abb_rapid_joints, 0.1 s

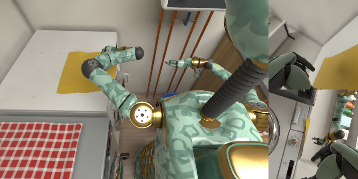R joints 54 36 120 86 136 38 48, 469 9 859, 64 64 -42, -51 77 38, 28, tips 13 11 104, 13 68 106, 5 37 62. L joints 117 54 61 115 -136 -115 105, 420 356 921, 8 52 -85, -48 -73 -49, 32, tips 12 -9 105, 13 -70 105, 5 -37 62. Torso joints 574. Camera -115 217 1439, 56 -1 -83, 1 -100 2
T_ROB_R: MoveAbsJ [54.1,36.0,119.8,85.9,135.9,38.1,48.3], vmax, fine, tool0;
T_ROB_R: g_MoveTo 28.4;
T_ROB_R: Set_thumb [12.7,11.2,104.5];
T_ROB_R: Set_index [12.8,67.8,105.6];
T_ROB_R: Set_middle [5.1,36.6,62.2];
T_ROB_L: MoveAbsJ [116.5,53.6,61.2,115.2,-136.4,-115.1,105.2], vmax, fine, tool0;
T_ROB_L: g_MoveTo 31.5;
T_ROB_L: Set_thumb [12.3,-9.0,104.5];
T_ROB_L: Set_index [12.8,-69.8,105.4];
T_ROB_L: Set_middle [5.2,-36.6,62.2];
Set_torso [573.6];

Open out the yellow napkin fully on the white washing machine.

T_ROB_R: MoveAbsJ [54.2,36.1,119.8,86.2,135.9,38.1,48.5], vmax, fine, tool0;
T_ROB_R: g_MoveTo 28.7;
T_ROB_R: Set_thumb [12.7,10.7,104.3];
T_ROB_R: Set_index [12.7,68.4,105.3];
T_ROB_R: Set_middle [5.2,36.6,62.3];
T_ROB_L: MoveAbsJ [122.8,37.2,47.3,113.1,-120.1,-116.5,128.4], vmax, fine, tool0;
T_ROB_L: Set_thumb [12.4,-9.1,104.5];
T_ROB_L: Set_index [12.8,-69.9,105.5];
T_ROB_L: Set_middle [5.2,-36.6,62.3];
Set_torso [572.5];
